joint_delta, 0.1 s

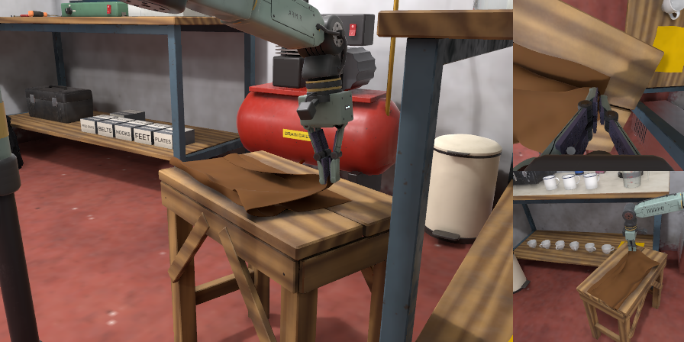R joints 111 80 -101 63 77 -77 0, 313 -645 537, -11 -9 -99, -70 -70 15, 2. Torso joints 518. Camera -510 -348 808, 94 -18 -30, -19 -98 0

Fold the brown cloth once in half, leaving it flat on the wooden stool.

R491496501484499503493503
